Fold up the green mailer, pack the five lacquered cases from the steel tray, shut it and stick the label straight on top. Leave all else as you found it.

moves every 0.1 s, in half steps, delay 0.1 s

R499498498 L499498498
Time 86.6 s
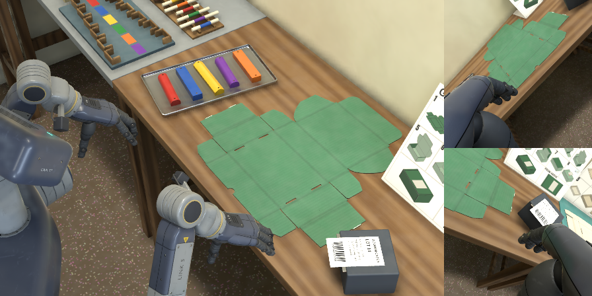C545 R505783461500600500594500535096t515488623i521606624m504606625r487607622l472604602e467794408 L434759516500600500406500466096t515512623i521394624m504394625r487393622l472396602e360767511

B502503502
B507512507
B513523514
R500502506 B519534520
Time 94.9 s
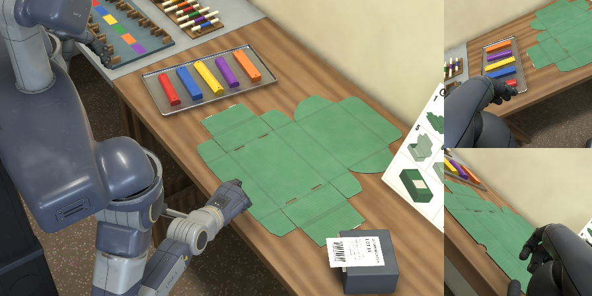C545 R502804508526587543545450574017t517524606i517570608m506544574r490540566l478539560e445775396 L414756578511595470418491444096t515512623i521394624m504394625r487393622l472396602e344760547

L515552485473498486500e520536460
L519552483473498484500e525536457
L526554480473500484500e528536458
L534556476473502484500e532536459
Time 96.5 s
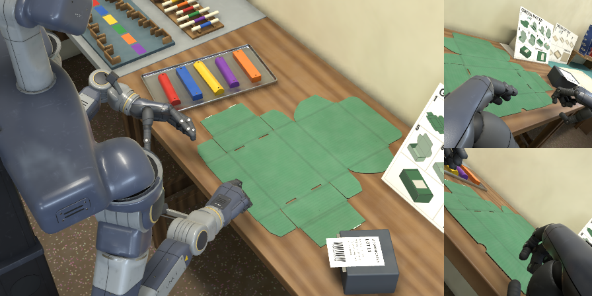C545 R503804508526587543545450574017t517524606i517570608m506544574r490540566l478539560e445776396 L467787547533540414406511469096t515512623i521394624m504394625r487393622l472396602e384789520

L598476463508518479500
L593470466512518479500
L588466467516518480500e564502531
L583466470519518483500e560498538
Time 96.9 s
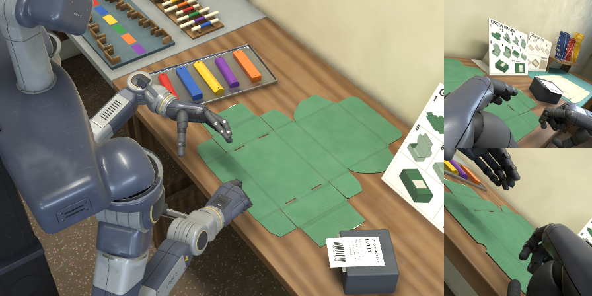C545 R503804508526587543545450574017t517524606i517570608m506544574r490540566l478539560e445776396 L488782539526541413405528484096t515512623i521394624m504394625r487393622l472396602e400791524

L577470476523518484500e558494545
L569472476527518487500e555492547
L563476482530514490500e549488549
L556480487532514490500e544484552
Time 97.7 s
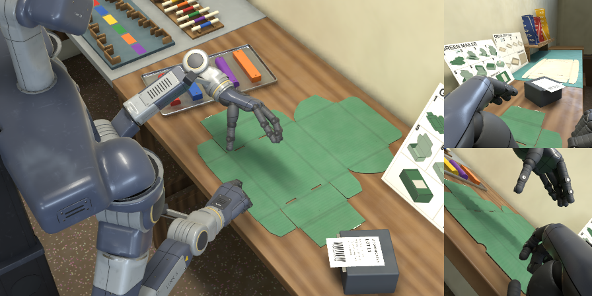C545 R503804508526587543545450574017t517524606i517570608m506544574r490540566l478539560e445775396 L514775533515570430411541522096t515512623i521394624m504394625r487393622l472396602e423786545

L526512520535508500500e520470555
L522516525535508502500e516470554
L516520532534506503500e513470551
L511522536534506503500e507470548
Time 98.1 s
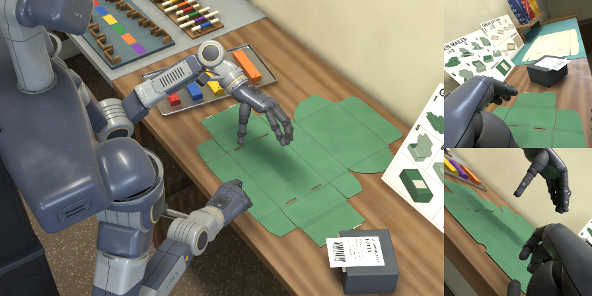C545 R503804508526587543545450574017t517524606i517570608m506544574r490540566l478539560e445775396 L521779538510588453414532540096t515512623i521394624m504394625r487393622l472396602e428779557

L508522540532504503500e503470547
L505522541530504504500e503472542
L501522542527502506500e502472538
L499520541526502505500e498474535
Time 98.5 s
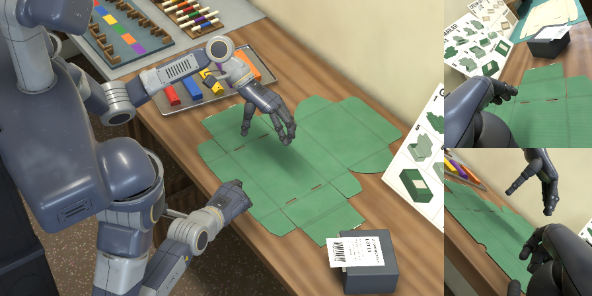C545 R503804508526587543545450574017t517524606i517570608m506544574r490540566l478539560e445775396 L523784547507596472415520548096t515512623i521394624m504394625r487393622l472396602e429773567

L497518541524502505500e498476531
L495516538521502506500e499478527
L495514534517502505500e498480522
L494512529513500504500e497484518
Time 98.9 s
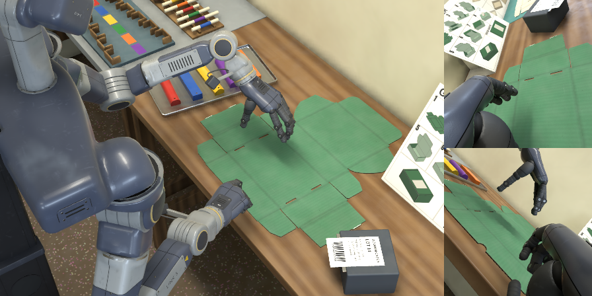C545 R503804508526587543545450574017t517524606i517570608m506544574r490540566l478539560e445775396 L522789558502600492415506552096t515512623i521394624m504394625r487393622l472396602e429768574

L493508523512500503500e498486514
L496504515510500503500e499490510
L497502510e500494506
L496500505502500501500
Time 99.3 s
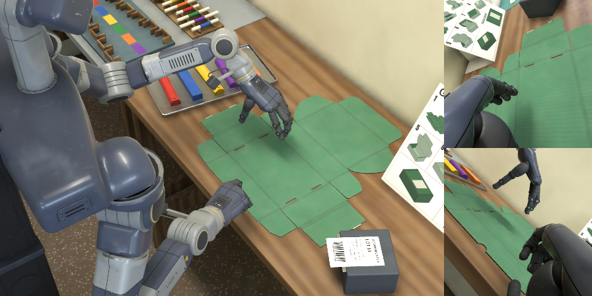C545 R503804508526587543545450574017t517524606i517570608m506544574r490540566l478539560e445775396 L522791563500600499415500553096t515512623i521394624m504394625r487393622l472396602e428765577

hold
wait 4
L497498497
hold
hold
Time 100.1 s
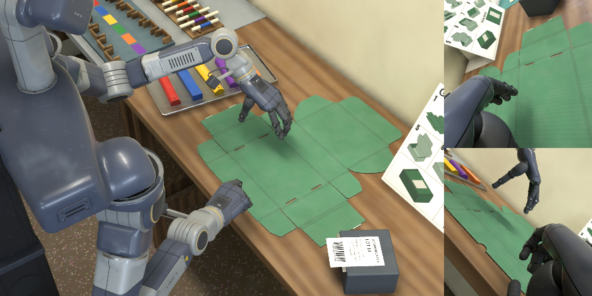C545 R503804508526587543545450574017t517524606i517570608m506544574r490540566l478539560e445775396 L521791563500600500415500553096t515512623i521394624m504394625r487393622l472396602e428765578

Lt500499500i500501500m500501500r500501500
R501502502498504501500 L499502498500502500500t500491501i500509501m500509500r500509500l500507504
R502504507495506503500 L501508496500504500500t500489501i500513501m500512500r500512500l500509505
R505504512494510507500 L502514494500506500500t500485501i500514501m500512500r500512500l501509504
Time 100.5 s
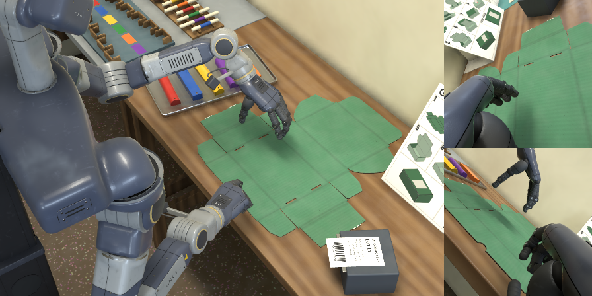C545 R503804508526587541547451574017t517524606i517570608m506544574r490540566l478539560e444776397 L521792563500600500415500553092t515507624i521400625m504399625r488399622l472399604e428765578

R506506514491514510500 L500518494500508500500t500487500i500512500m500512500r500512500l501510504
R508508517488516511500 L500520494501508498500t500487500i500511500m500512500r500512500l500508503
R510510517488516511500 L502522494501508498500t500494500i500510500m500512500r500512500l500510502
R512510518487516511500 L502524492500510500500t500494500i500505500m500505500r500505500l500506500
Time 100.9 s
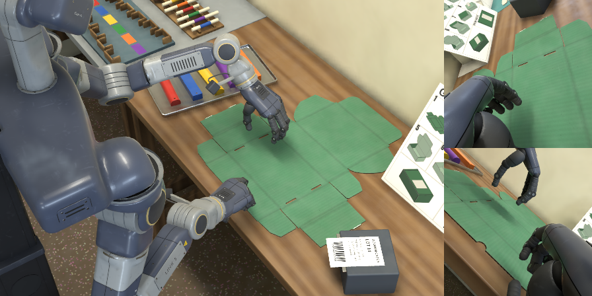C545 R505806511523592532558460571017t517524606i517570608m506544574r490540566l478539560e443781405 L522796562500600500419500558060t515491624i521416626m504414625r488414622l472411609e428765577

R512510518487518511500 L503524490500510500500t500501500i500500499m500501500r500504500l500504500
R511510520488518511500 L502524492500508500500t500489499i500504499m500502499l500502500
R509512519488518513500 L502522492500508500500t500498500i500501500m500503500l500502500
R509512519486518513500 L502522492500510500500t500490499i500506500m500504500
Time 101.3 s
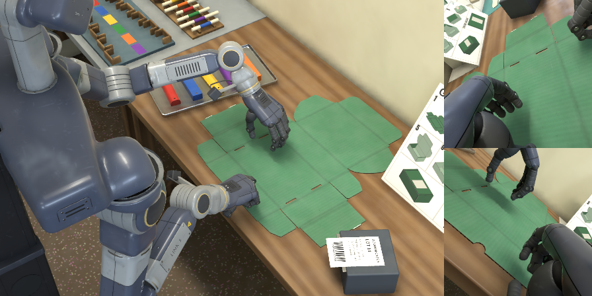C545 R508809515518596521570473566017t517524606i517570608m506544574r490540566l478539560e447786416 L523802560500600500423500564050t515485624i521421625m504419625r488419622l472417610e429766575

R512510518487518511500 L502522492500510500500t500502500i500499500m500501500
R510508515489516509500 L502520494500508500500i500499500
R509508513490512507500 L500516494501506498500m500499500
R505506512492510506500 L500512494501506498500
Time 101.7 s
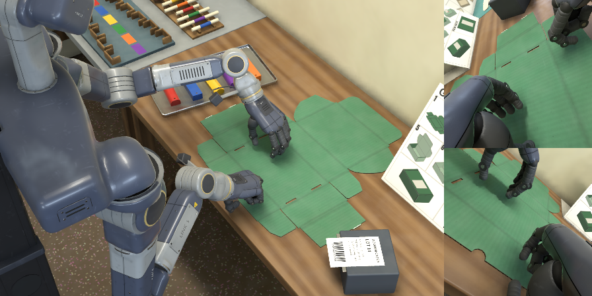C545 R510812518512599510580485558017t517524606i517570608m506544574r490540566l478539560e453790428 L523806559499600500427500569048t515484624i521421625m504421625r488420622l473418609e431767574

R502504509495508505500 L499508496
R501502502497504503500 L499504498500502500500
L499500498
hold
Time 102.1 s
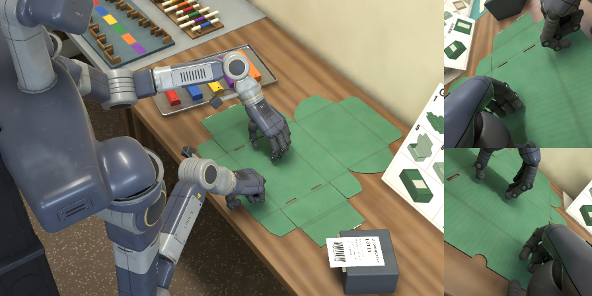C545 R511813520509599506583489555017t517524606i517570608m506544574r490540566l478539560e456791433 L523808559500600500429500570049t515485624i521421625m504421625r488420622l473418609e431767573

R498498499
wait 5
R498500499 L499500498
R498502499 L499502498
R498504499 L498506499
R501506498 L498508499
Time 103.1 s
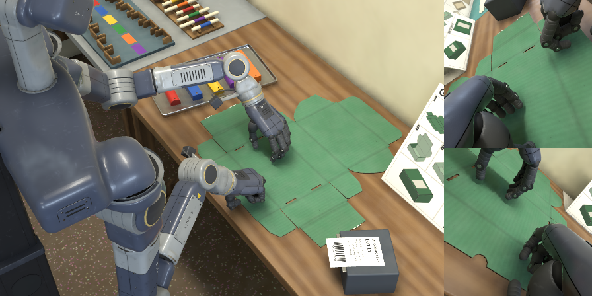C545 R511813520509599506583489555017t517524606i517570608m506544574r490540566l478539560e456791433 L523808558500600500429500570049t515485624i521421625m504421625r488420622l473418609e431767573

R501506498 L499508498
R501506498 L499508498
R500506500
L498504499
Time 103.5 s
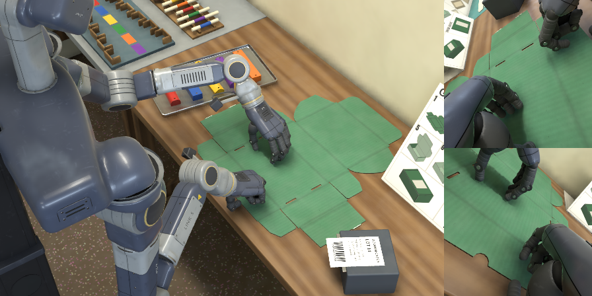C545 R511814520509599506583489555017t517524606i517570608m506544574r490540566l478539560e456791433 L523810558500600500429500571049t515485624i521421625m504421625r488420622l473418609e431768573

hold
hold
R500500500 Lt500501501
R500502500
R502502501
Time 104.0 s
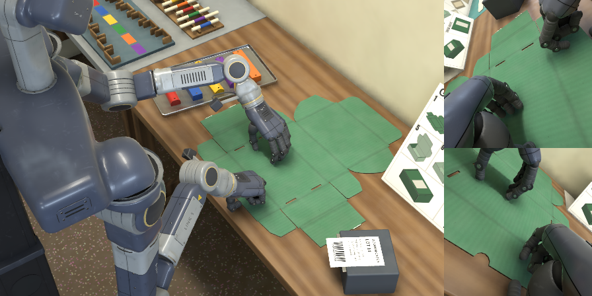C545 R511815520509599506583489555017t517524606i517570608m506544574r490540566l478539560e456791433 L523810558500600500429500571049t515485624i521421625m504421625r488420622l473418609e431767573

R504500501
R505500504
R505500504
R505500504 Lt499502500
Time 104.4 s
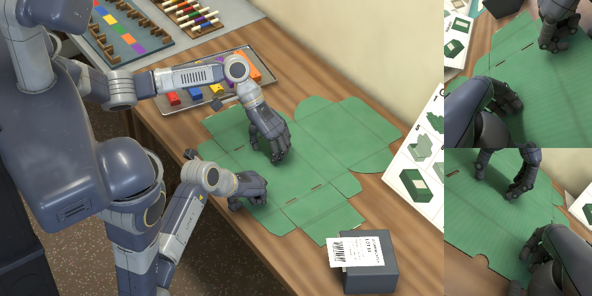C545 R512815521509599506583489555018t517524606i517570608m506544574r490540566l478539560e456791434 L523810558500600500429500570049t515485625i521421625m504420625r488420622l473418609e431767573

R505500504
R505500504
R505500504 L498506499500500500500t501501500
Rt500501500
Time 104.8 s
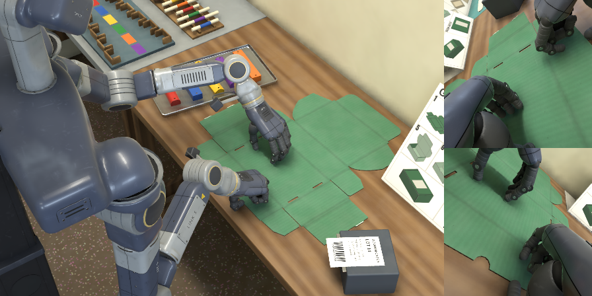C545 R513815521509599506583489555018t517524607i517570608m506544574r490540566l478539560e457791435 L523810558500600500429500571050t514486625i521421625m504420625r488420622l473418609e431767573

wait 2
R500498500 Lt502500500
R500496500t501502499
R500494500
R500490500 Li500499501
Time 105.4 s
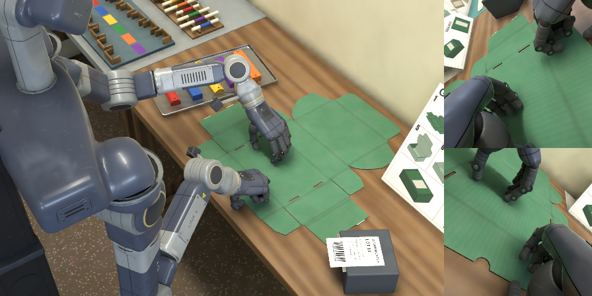C545 R513815522509599506583490555018t517523607i517570608m506544574r490540566l478539560e457791435 L524810558500600500429500571051t514487624i521421625m504421625r488420622l473418609e432767573

R502488501 Lt502499500m500500501
R502488501t500503499 Lt503499500
R500490500t499500500
R500490500
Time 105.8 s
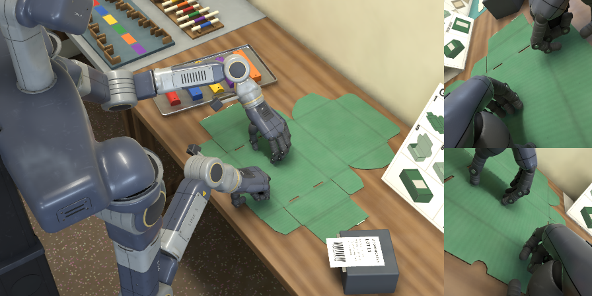C545 R514813522509599506583489555017t517525606i517570608m506544574r490540566l478539560e457791436 L524810559500600500429500571051t515486624i521421626m504420625r488420622l473418609e431767573

R500490500t500499501 Lt500499500i500499500
R500492500
Lm499500500
R501498498 Lt499499500
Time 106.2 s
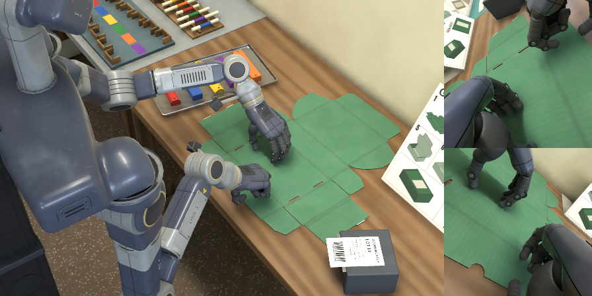C545 R514811522509599506583489555017t517525607i517570608m506544574r490540566l478539560e458791437 L524810558500600500429501571050t516486624i521421626m504421626r488420622l473418609e431767573

Li500498500
hold
R498498499 L498504499t499499500
R495496495503496497500 L498498499
R489492488506492493500 L499490498t499504500i501494500m501496500r500496500l500496500
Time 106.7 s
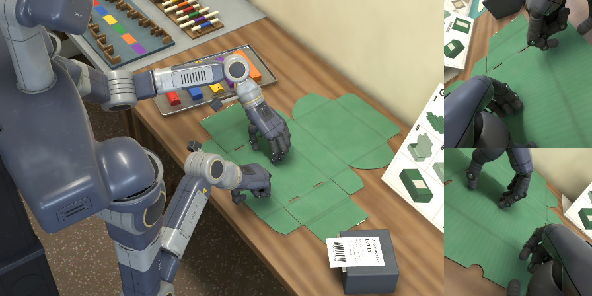C545 R514811522509599506583489555017t517525607i517570608m506544574r490540566l478539560e458791437 L523810558500600500429500570050t516486624i521421626m503420625r488420622l473418609e431767573

R483490481509488490500 L499490498500498500500t499513500i501486499m501486499r500488500l500488498
R478486475514486487500 L497492495500494500500t500521500i500480500m501479500r500480500l500483495
R473486472517482484500 L498496493500490500500t500523499i500480499m500478500r500479500l500482493
R469488469518480482500 L498498491501488498500
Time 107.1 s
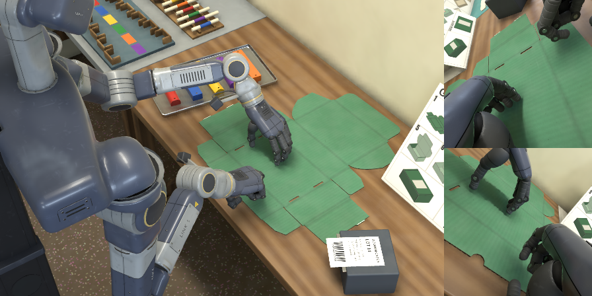C545 R511809519515598514577480560017t517525607i517570608m506544574r490540566l478539560e453790428 L523809558500600500428500569075t515497625i522406626m504408625r488408622l472407607e431768573

R469490469518480482500 L498498491501486498500r500493500e487506501
R469494469518480480500 L498498491500484500500
R467496468518480480500 L498498493500484500500r500499500
R466498467519480483500 L498498493498486499500
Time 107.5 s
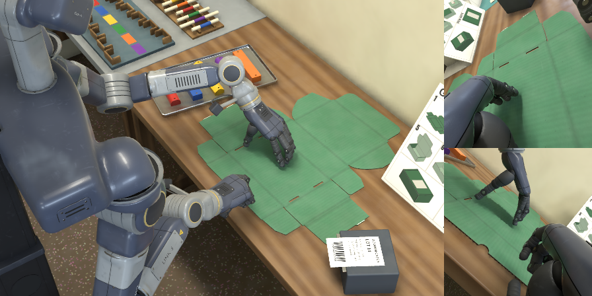C545 R504806512527591531561459568017t517525607i517570608m506544574r490540566l478539560e443783410 L523809557500600500420500560096t515512623i521396625m504394625r487393622l472395602e428769573

R464502467521482485500 L500498494499490498500
R460506466523482486500 L499498496501494498500
R458508465525482486500 L497500497
R458510465525482486500 L496502499500498500500
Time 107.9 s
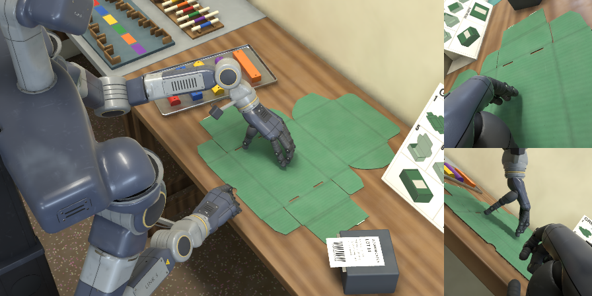C545 R496806506532582549545442568017t517525607i517570608m506544574r490540566l478539560e433772396 L523808556501600499416501554096t515512623i521396625m504394625r487393622l472395602e427771572

R457512467524480488500 L498504499
R459512470524480488500e471474494 L500504500
R464514473525482486500e476488504 L500506500
R467518476524484488500 L498506499
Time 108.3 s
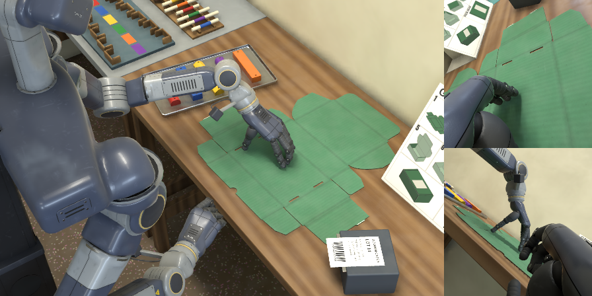C545 R488808500531570564532429562017t517525607i517570608m506544574r490540566l478539560e424763392 L523809556501600499416501554096t515512623i521396625m504394625r487393622l472395602e426771571

R471522484524486490500 L498506499
R478524490521488491500 L498504499
R483522493518490495500 L498504499
R487516496514492496500 L498504499
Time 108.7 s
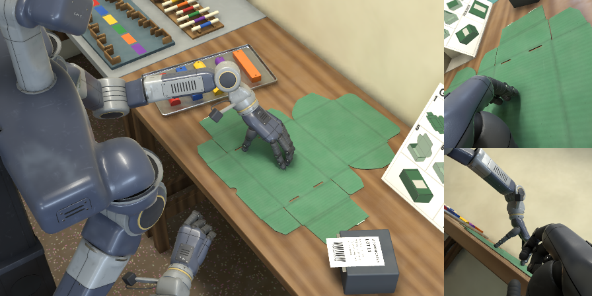C545 R482813497529554579518416551017t517525607i517570608m506544574r490540566l478539560e423765394 L523811556501600499416502554096t515512623i521396625m504394625r487393622l472395602e426772571

R492508500
R498502501
hold
hold
L497504497
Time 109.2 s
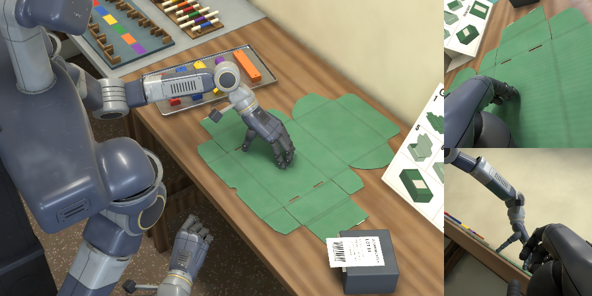C545 R480814497528550582516413547017t517525607i517570608m506544574r490540566l478539560e425767396 L523811556502600499416502554096t515513623i521396625m504394625r487393622l472395602e426772571

L493504494
L490504491m500499500
L485502487
L480502484501502502500t501499500
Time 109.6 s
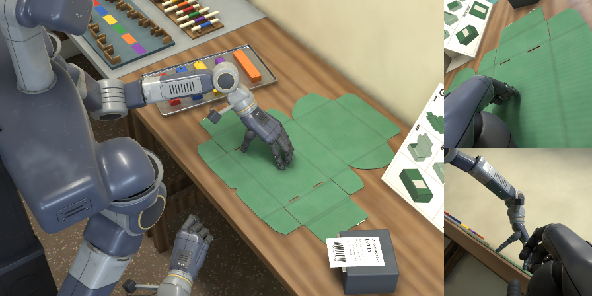C545 R480814497527550582516413547017t517525607i517570608m506544574r490540566l478539560e425767396 L522811555502600499415502553096t514513623i521396625m503392625r487393622l472395602e425773570

L474502482
L471502479499502502500m501502500
L469504479t501500500m501503501
L465504476499502502500
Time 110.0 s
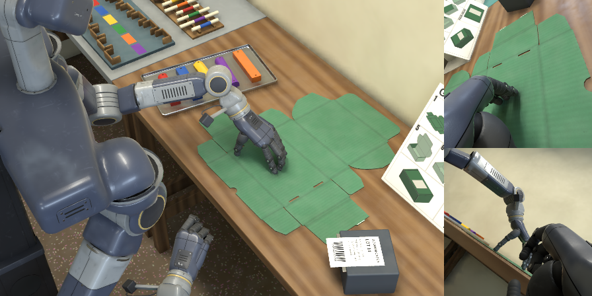C545 R480814497527550582516413547017t517525607i517570608m506544574r490540566l478539560e425767396 L517811551502600499416502554096t515511623i521396625m504392625r487393622l472395602e421775569

L462504473t502501500m501503501
L461504470
L458502472501502502500m501504501
L458502472e469514483
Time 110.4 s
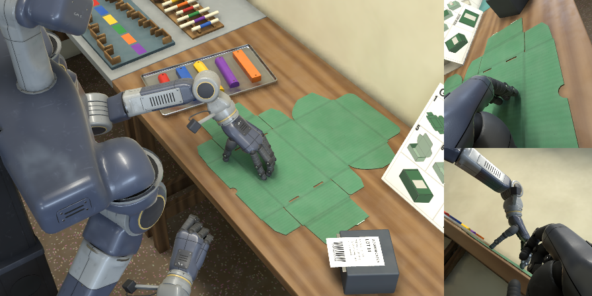C545 R480814497527550582516413547017t517525607i517570608m506544574r490540566l478539560e425767396 L511811547502600499416502555096t515512623i521396625m504392625r487393622l472395602e415780565

L460504472499504502500t501499500
L462504473t500499500
L462504473m501503501
L464504473
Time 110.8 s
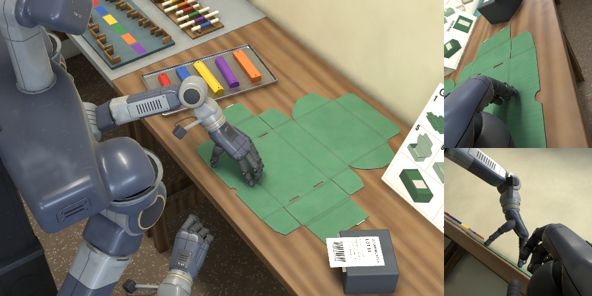C545 R480814497527550582516413547017t517525607i517570608m506544574r490540566l478539560e425767396 L502811541502600499417502556096t516512623i521396625m504393625r487393622l472395602e408783560

L468504474
L469504479t499501500
L472504482501504504500
L478504483
